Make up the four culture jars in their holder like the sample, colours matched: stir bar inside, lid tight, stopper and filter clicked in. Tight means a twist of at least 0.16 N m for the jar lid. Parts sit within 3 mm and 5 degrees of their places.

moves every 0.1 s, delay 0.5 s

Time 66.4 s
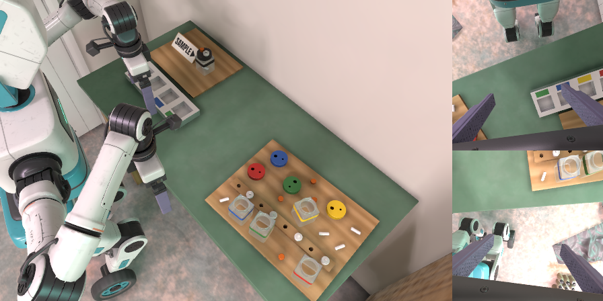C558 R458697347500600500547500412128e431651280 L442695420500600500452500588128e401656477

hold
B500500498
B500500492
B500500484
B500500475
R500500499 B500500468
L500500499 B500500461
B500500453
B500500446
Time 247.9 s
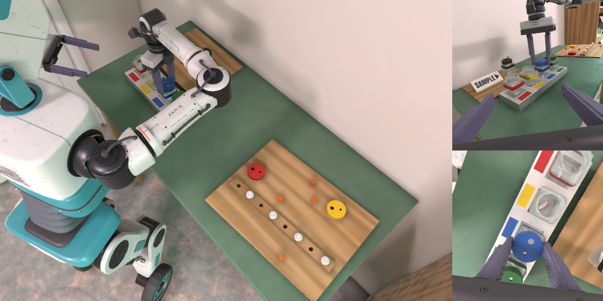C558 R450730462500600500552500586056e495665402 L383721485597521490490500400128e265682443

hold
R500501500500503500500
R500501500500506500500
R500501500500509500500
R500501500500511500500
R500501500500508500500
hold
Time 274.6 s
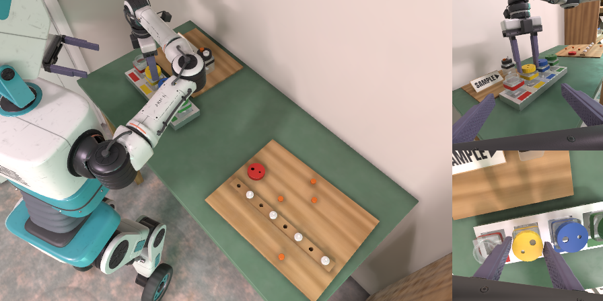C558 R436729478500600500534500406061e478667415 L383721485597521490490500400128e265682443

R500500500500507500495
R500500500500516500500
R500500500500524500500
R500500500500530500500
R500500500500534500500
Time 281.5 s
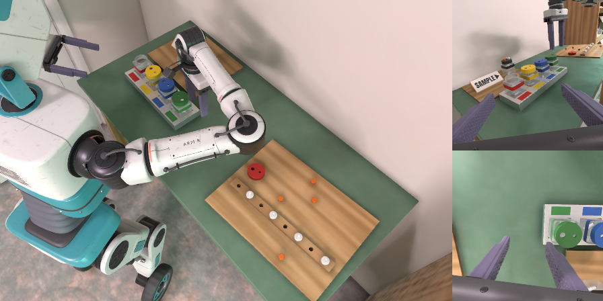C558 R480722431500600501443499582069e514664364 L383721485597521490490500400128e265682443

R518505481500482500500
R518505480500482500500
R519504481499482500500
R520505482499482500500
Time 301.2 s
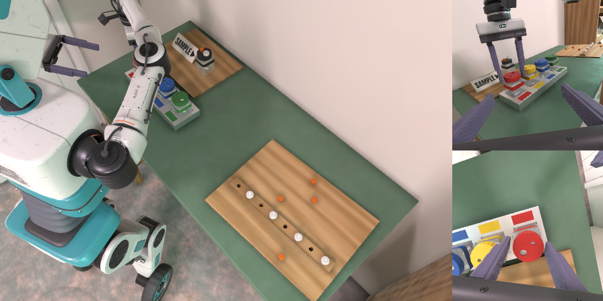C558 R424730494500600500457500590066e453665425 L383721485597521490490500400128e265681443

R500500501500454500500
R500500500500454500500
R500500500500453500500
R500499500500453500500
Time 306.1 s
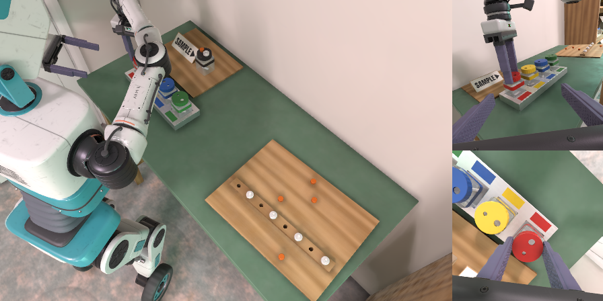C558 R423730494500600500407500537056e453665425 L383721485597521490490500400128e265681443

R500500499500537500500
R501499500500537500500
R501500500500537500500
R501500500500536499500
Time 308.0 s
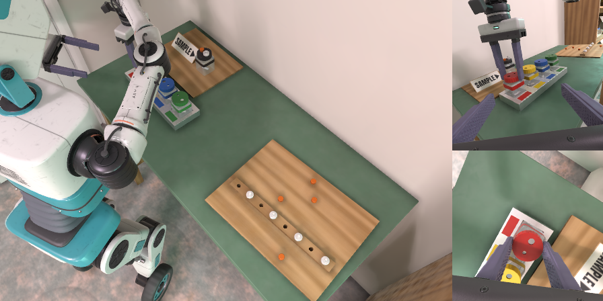C558 R424730494500600500547500588056e453664425 L383721485597521490490500400128e265681443

hold
hold
R500493500
R500485499
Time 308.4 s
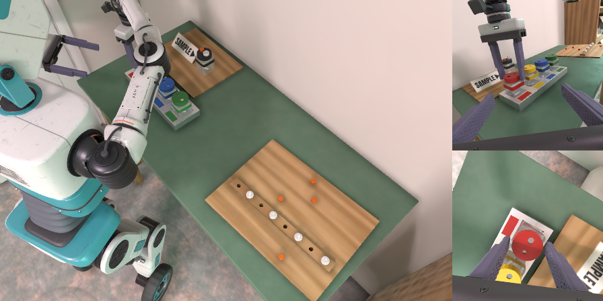C558 R424730494500600500549500587068e453664425 L383721485597521490490500400128e265681443

R501480498500499500500
R503480496500499500503
R508486490500497500500
R515493484500495500496
R522498475500492500500
R528500468500490500495
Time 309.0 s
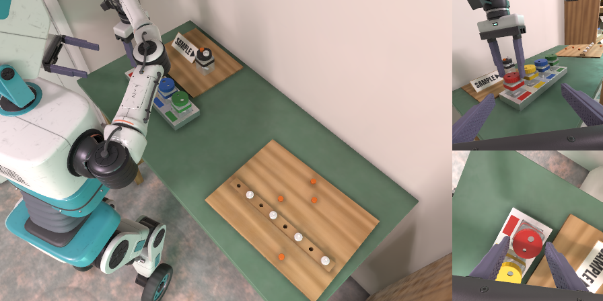C558 R424727493500600500549500587068e453663424 L383721485597521490490500400128e265681443

R532500462500489500495
R534500460499488500496
R534499459498487500500
R534499459498487500495
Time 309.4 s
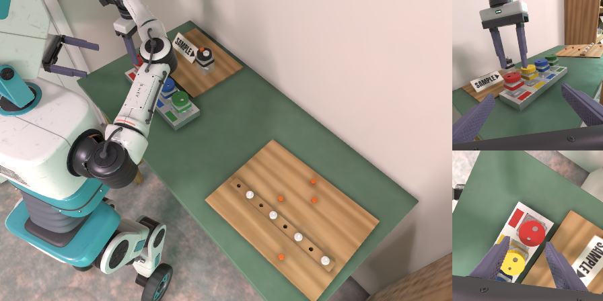C558 R427721489500600500545500589068e460659422 L383721485597521490490500400128e265681443

R533499460499487500500
R532498461499488500495
R532501461499488500495
R532504461499487500500
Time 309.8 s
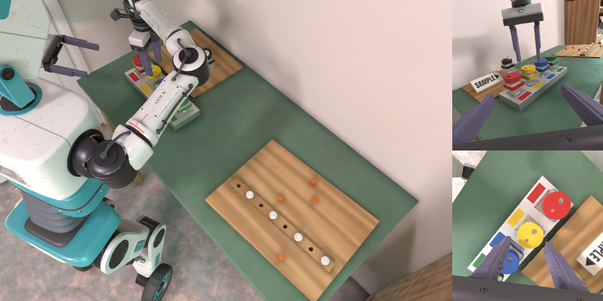C558 R441721474500600501529499596066e483658411 L383721485597521490490500400128e265681443

R533504462499487500500
R535502462499487500500
R536502461499486500500
R536503460499485500500
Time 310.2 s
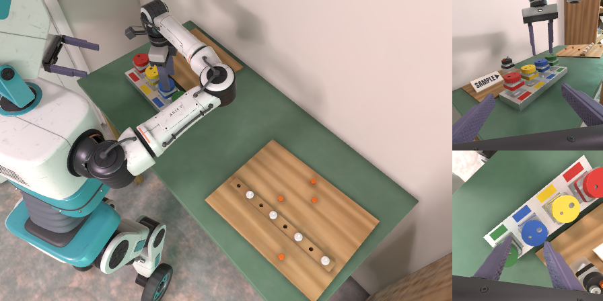C558 R455720457500600501511499599061e499659396 L383721485597521490490500400128e265681443

R535505461499484500500
R533507462499483500495
R533506462499482500500
R533505463499482499500
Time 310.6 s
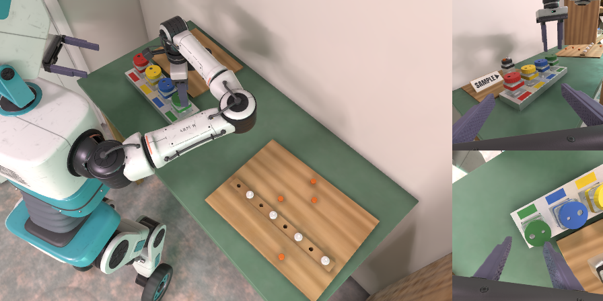C558 R472721438500600501488499599061e512663371 L383721485597521490490500400128e265681443

R531505465499482499500
R530506467499482500495
R531506466500482500500
R533506464500482500495
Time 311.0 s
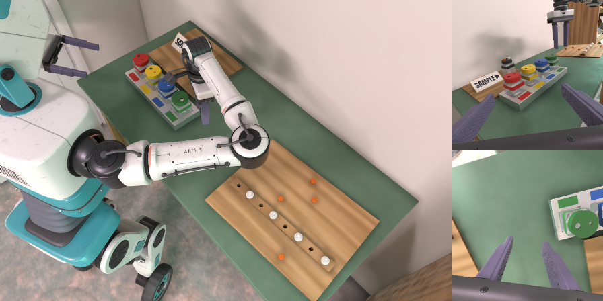C558 R485723423500600501467499594056e516666354 L383721485597521490490500400128e265681443

R533507464499482499500
R533507465499482499497
R533506466500482500500e486506470
R534506466500482500500e486507473 Le500502499
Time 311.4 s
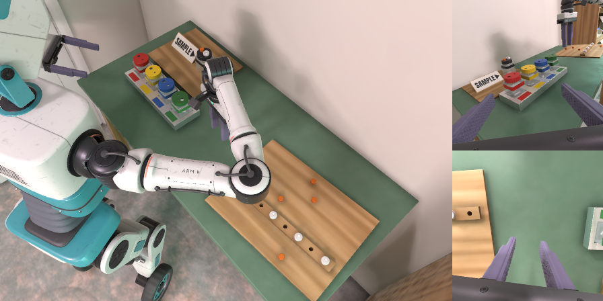C558 R501726406499600500440499580046e514670330 L383721485597521490490500400128e265681443

R534507465500481499500
R535507465500481499496
R533508465499482500500
R531507467499482500500
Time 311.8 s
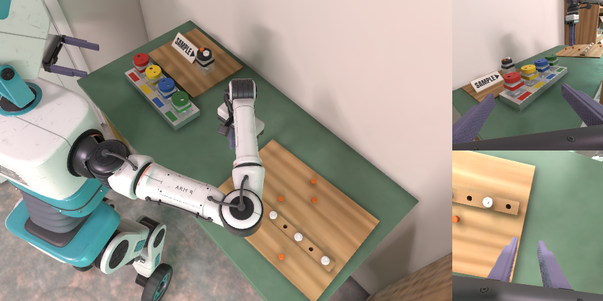C558 R513729392500600500423500564038e509671317 L383721485597521490490500400128e265681443

R528507471500484499500
R524507476500487499500e494503493
R517512483499491499500e497504496
R510518490499494499503
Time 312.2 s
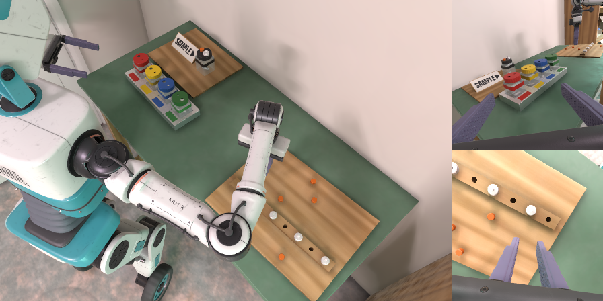C558 R529732377500600501408499540034e503673306 L383721485597521490490500400128e265682443

R505517495
R502512498500499500500
R500508499500500500495
R500507500
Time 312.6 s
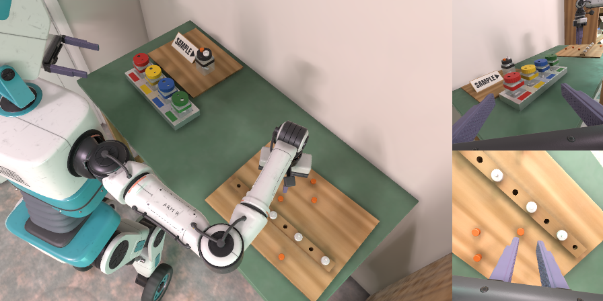C558 R541735364499600501402499517034e500674301 L383721485597521490490500400128e265682443

R500506500
R500506500500500500505
R500506501
R500505500
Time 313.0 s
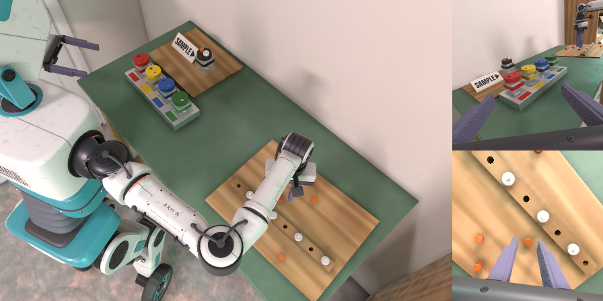C558 R544741361500600500401500512037e499674301 L383721485597521490490500400128e265682443

R499503500
hold
hold
hold
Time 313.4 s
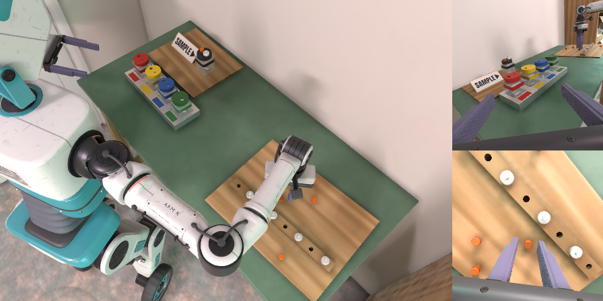C558 R544744361500600500401500512037e499674301 L383721485597521490490500400128e265682443

hold
hold
hold
R500500501500500500492
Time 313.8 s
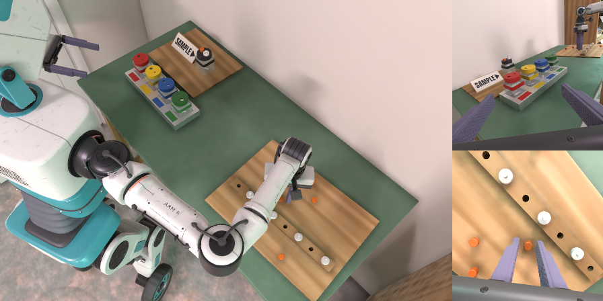C558 R544746361500600500401500512032e499674301 L383721485597521490490500400128e265682443

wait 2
R500500500500500500492
R500500500500500500492
R500500500500500500492
R500500500500500500493
hold
R500500500500500500493
hold
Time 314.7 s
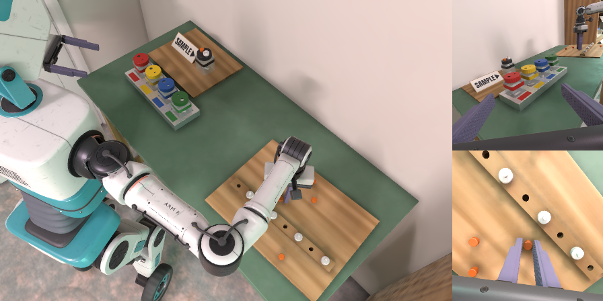C558 R544746361500600500401500512021e500674301 L383721485597521490490500400128e265682443

hold
R500492500
R499484501
R497479503500499500500
R495478506500498500500
R488481513500496500500
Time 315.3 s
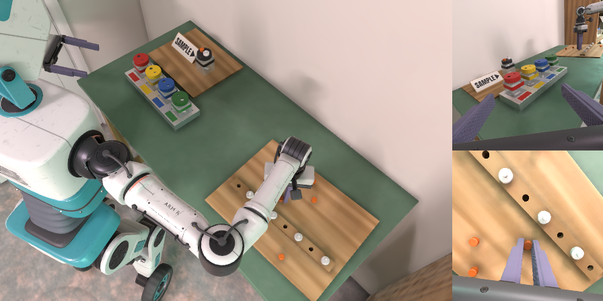C558 R544746361500600500401500512016e500674301 L383721485597521490490500400128e265682443

R480486520500494500500
R472490528500493500500
R466492534500491501500
R465492537500490501500
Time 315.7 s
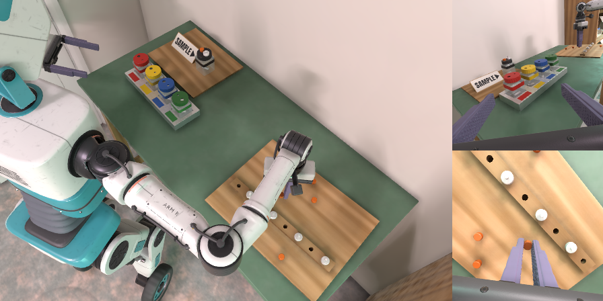C558 R543739362500600500401500511016e499674301 L383721485597521490490500400128e265682443

R466492538500490501500
R466491537500490501500
R466491536500490500500
R467491536501490500500
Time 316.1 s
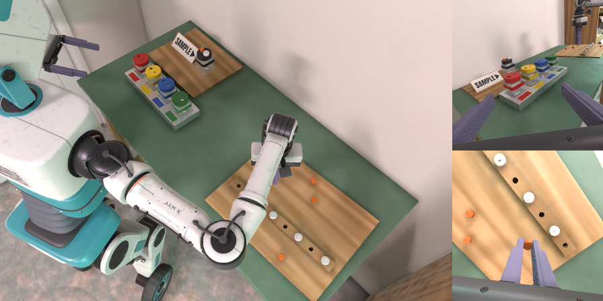C558 R533733372501600500400501501016e501673303 L383721485597521490490500400128e265682443

R468492535501490501500e513493533
R469492535500490501500e512491536 Le500497501
R468492536500490500500e511491540
R467492537501490500500e508492542
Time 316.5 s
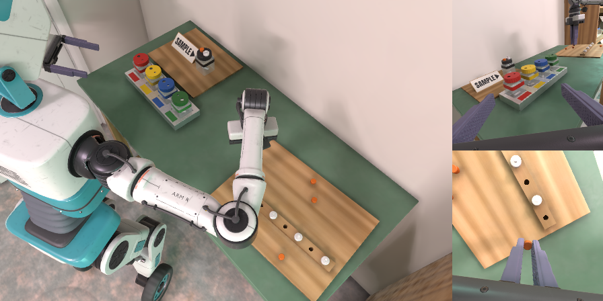C558 R518729388500600499401500486016e507672313 L383721485597521490490500400128e265682443

R465493536501490501500
R464493536500490501500
R463492537500489500500
R464491537501489500500
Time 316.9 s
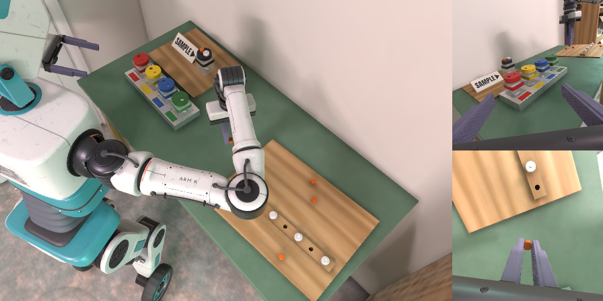C558 R503725404500600499404500471016e513669328 L383721485597521490490500400128e265681443

R465491535501490501500
R467494534501490501500e489490544
R470497533501491500500
R475499529501492500500
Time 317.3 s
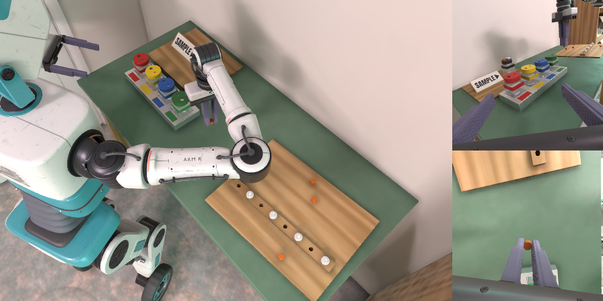C558 R488722420500600499410500457016e516666348 L383721485597521490490500400128e265682443

R481502522500493500500
R488505515
R493507509501498500500
R497506504
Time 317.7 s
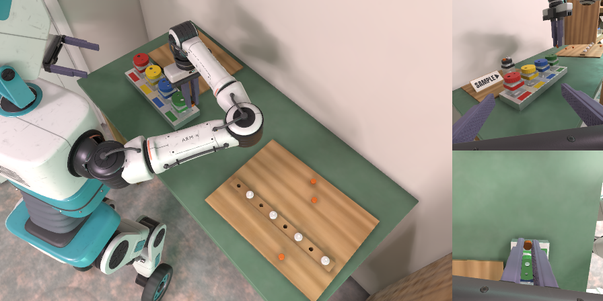C558 R473719435500600499418500443016e513662370 L383721485597521490490500400128e265682443

R499504501
R500503500
R500503500
R500503500
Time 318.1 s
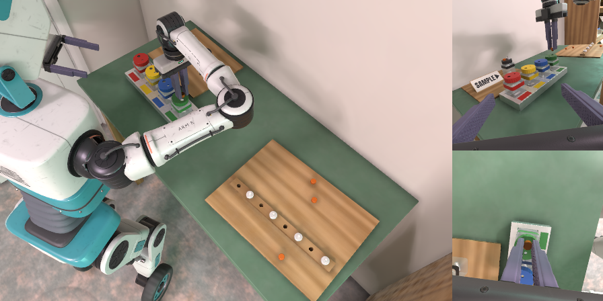C558 R465720444500600499423500437016e508661382 L383721485597521490490500400128e265682443

R500503500
R500503500
R501502500
R501501500
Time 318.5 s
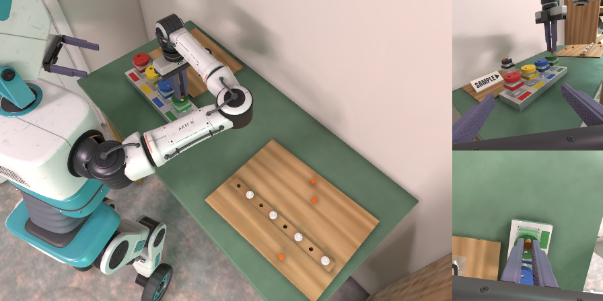C558 R465722444500600500423500436016e507662383 L383721485597521490490500400128e265682443

hold
hold
R500500500
R500501500
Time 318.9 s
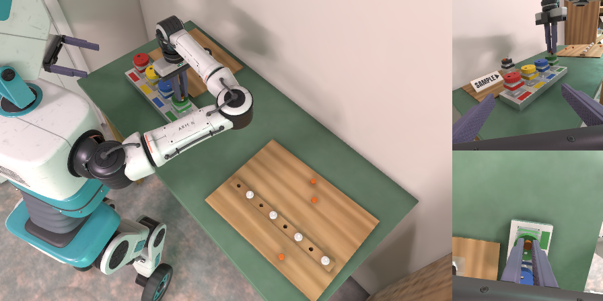C558 R465723444500600500423500436016e507663383 L383721485597521490490500400128e265682443

R499501499
R499501499
R499501500
R500501500
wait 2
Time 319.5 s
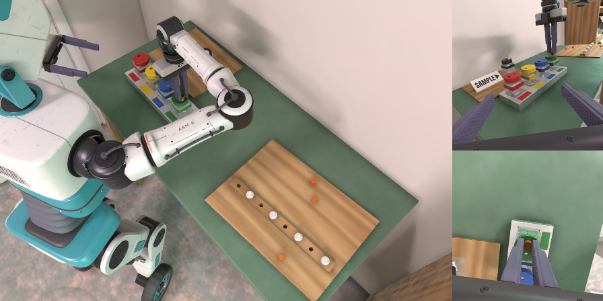C558 R465724444500600500423500436016e508663383 L383721485597521490490500400128e265682443

R500501500
hold
R500501500
R499501499
R500502499
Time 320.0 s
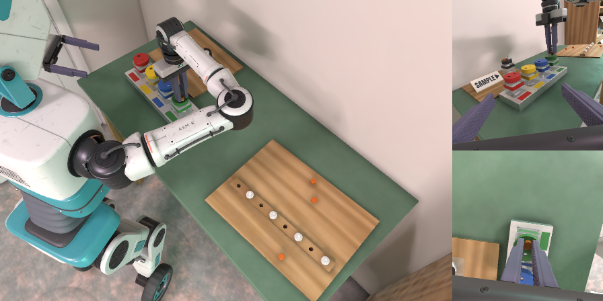C558 R465724444500600500423500436016e508663383 L383721485597521490490500400128e265682443

hold
hold
hold
R499501500
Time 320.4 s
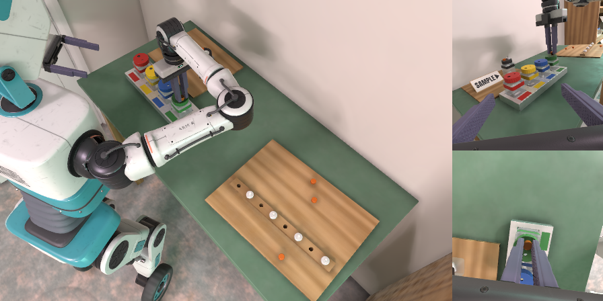C558 R465724444500600500423500436016e508663383 L383721485597521490490500400128e265682443

R499502500
R500502500
R500502500
R500502500
R500502500
R500503500
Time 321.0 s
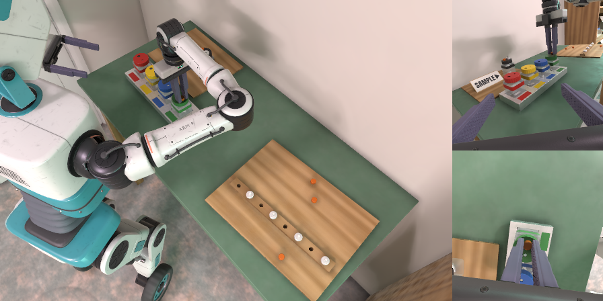C558 R465725444500600500423500436016e508664383 L383721485597521490490500400128e265682443

R500504500
hold
hold
R500504500
R500505500
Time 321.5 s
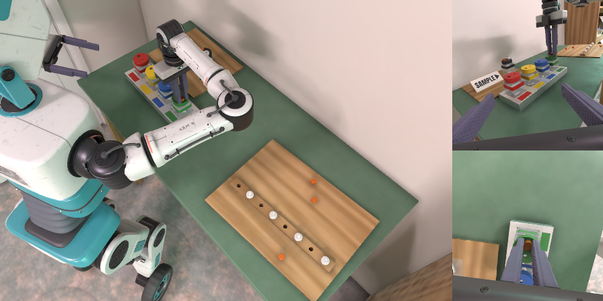C558 R465726444500600500423500436016e508664383 L383721485597521490490500400128e265682443

R499506500
R499507499
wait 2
R500505499
R500504500
R500502500
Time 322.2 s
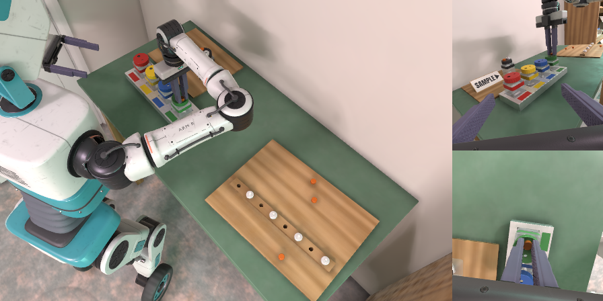C558 R465726444501600501423501436016e508664383 L383721485597521490490500400128e265682443

R500501500
R500500500
R500499500
hold
hold
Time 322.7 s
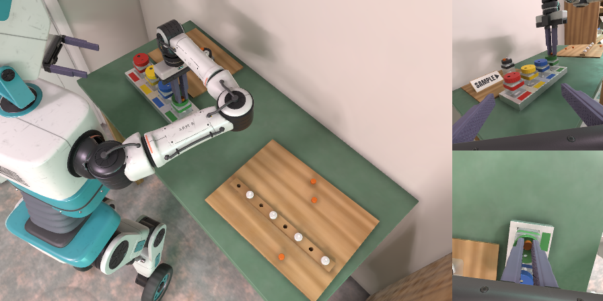C558 R465726444500600500423500436016e508664383 L383721485597521490490500400128e265682443

hold
R499499500500500500515
R499499500500500500510
hold
R500500500
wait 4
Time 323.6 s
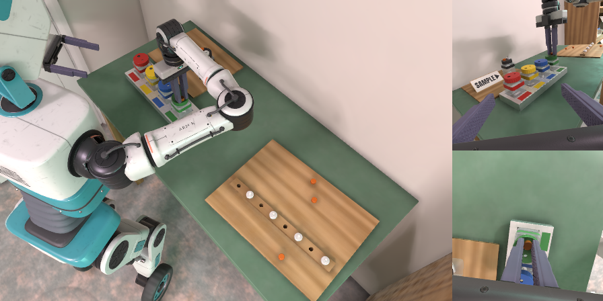C558 R464726444500600500423501436016e508664383 L383721485597521490490500400128e265682443

R500492499
R501485498
R505485496
R510489494
R517496489
